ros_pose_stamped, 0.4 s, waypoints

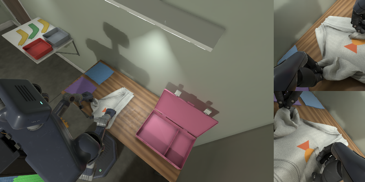R 334 -31 26, 2 0 -100, 91 42 2, 30, tips 15 25 125, 21 70 125, 4 69 126, -12 70 122, -28 72 109. L 332 180 52, 2 0 -100, -98 22 -3, 0, tips 12 -44 124, 22 -52 126, 2 -49 125, -13 -47 122, -28 -49 109. Base. Camera 126 -399 1161, 43 25 -87, 59 -81 6
right_pose: {position: {x: 0.3344, y: -0.0308, z: 0.0265}, orientation: {x: 0.537, y: 0.843, z: 0.007, w: 0.007}}
right_gripper: {position: 0.0298}
right_thumb: {thumb_x: 0.0151, thumb_y: 0.0247, thumb_z: 0.1246}
right_index: {index_x: 0.0211, index_y: 0.0696, index_z: 0.1251}
right_middle: {middle_x: 0.0041, middle_y: 0.0694, middle_z: 0.1258}
right_ring: {ring_x: -0.0125, ring_y: 0.0700, ring_z: 0.1219}
right_little: {little_x: -0.0279, little_y: 0.0717, little_z: 0.1091}
left_pose: {position: {x: 0.3323, y: 0.1799, z: 0.0516}, orientation: {x: -0.626, y: 0.780, z: -0.010, w: 0.008}}
left_gripper: {position: 0.0000}
left_thumb: {thumb_x: 0.0125, thumb_y: -0.0443, thumb_z: 0.1242}
left_index: {index_x: 0.0221, index_y: -0.0521, index_z: 0.1262}
left_middle: {middle_x: 0.0019, middle_y: -0.0487, middle_z: 0.1248}
left_ring: {ring_x: -0.0128, ring_y: -0.0469, ring_z: 0.1220}
left_little: {little_x: -0.0279, little_y: -0.0490, little_z: 0.1094}
base: {forward: 0.0000, left: 0.0000, turn_left: 0.000}

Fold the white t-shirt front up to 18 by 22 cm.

right_pose: {position: {x: 0.3345, y: -0.0308, z: 0.0229}, orientation: {x: 0.535, y: 0.845, z: 0.010, w: 0.007}}
right_gripper: {position: 0.0299}
right_thumb: {thumb_x: 0.0153, thumb_y: 0.0244, thumb_z: 0.1247}
right_index: {index_x: 0.0211, index_y: 0.0694, index_z: 0.1256}
right_middle: {middle_x: 0.0041, middle_y: 0.0693, middle_z: 0.1260}
right_ring: {ring_x: -0.0125, ring_y: 0.0698, ring_z: 0.1211}
right_little: {little_x: -0.0278, little_y: 0.0715, little_z: 0.1091}
left_pose: {position: {x: 0.3322, y: 0.1832, z: 0.0480}, orientation: {x: -0.626, y: 0.780, z: -0.010, w: 0.010}}
left_thumb: {thumb_x: 0.0192, thumb_y: -0.0783, thumb_z: 0.1057}
left_index: {index_x: 0.0187, index_y: -0.0292, index_z: 0.1156}
left_middle: {middle_x: 0.0044, middle_y: -0.0396, middle_z: 0.1196}
left_ring: {ring_x: -0.0128, ring_y: -0.0477, ring_z: 0.1220}
base: {forward: 0.0000, left: -0.0001, turn_left: 0.000}
